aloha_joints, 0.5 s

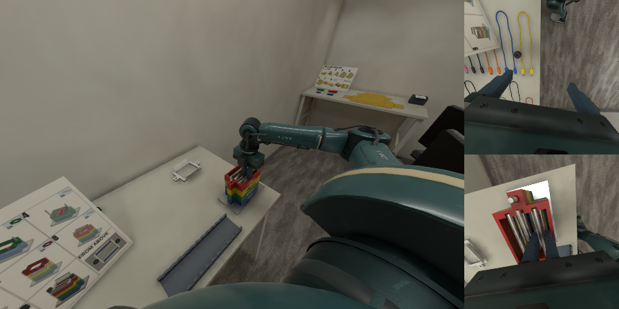R joints 61 69 -68 104 -101 88 111, 428 -363 135, 0 0 -100, -98 -21 0, 14. L joints 91 138 -85 140 -86 94 -88, 132 459 227, 0 0 -100, -100 0 0, 110. Torso joints 440. Base. Head -36 37. Camera 100 -51 581, 64 -47 -61, -59 -81 0
[1.596, 2.415, -1.490, 2.450, -1.508, 1.646, -1.539, 1.00, 1.065, 1.202, -1.179, 1.818, -1.765, 1.533, 1.944, 0.12, 0.440, 0.000, 0.000, 0.000, -0.628, 0.651]

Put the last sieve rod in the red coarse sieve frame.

[1.596, 2.415, -1.490, 2.450, -1.508, 1.646, -1.539, 1.00, 1.084, 1.207, -1.164, 1.826, -1.747, 1.562, 1.944, 0.12, 0.440, 0.000, 0.000, 0.000, -0.628, 0.650]
